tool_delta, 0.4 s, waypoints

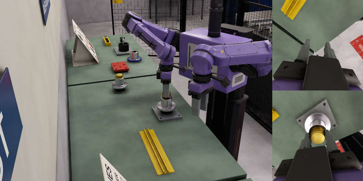R 125 643 1277, 0 100 0, 13 0 99, 41. L 219 554 946, 0 100 0, 67 0 74, 42. Base. Camera 766, -2 44 90, 100 4 0

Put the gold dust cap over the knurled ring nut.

R500500509500500500490 L500500500 B500500500
